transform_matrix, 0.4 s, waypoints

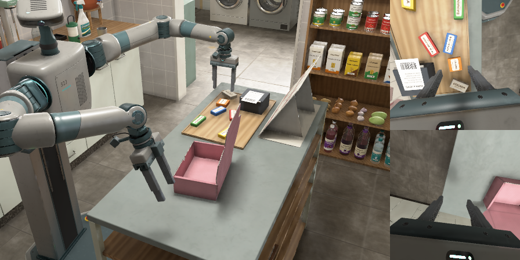R 629 -312 181, 35 0 -94, -2 100 0, 75. L 578 582 107, 0 0 -100, -99 10 0, 81. Base. Camera 1033 -1204 992, -28 81 -52, 95 31 -1
right matrix: -0.937 -0.023 0.348 0.629 -0.024 1.000 0.004 -0.312 -0.348 -0.005 -0.937 0.181; gripper: 0.075
left matrix: -0.102 -0.995 -0.003 0.578 -0.995 0.102 -0.004 0.582 0.005 0.002 -1.000 0.107; gripper: 0.081
base: 0.000 0.000 0.000

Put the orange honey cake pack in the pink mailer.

right matrix: -0.937 -0.023 0.348 0.629 -0.023 1.000 0.005 -0.312 -0.348 -0.004 -0.937 0.181; gripper: 0.074
left matrix: -0.102 -0.995 0.004 0.578 -0.995 0.102 0.000 0.579 0.000 -0.004 -1.000 0.025
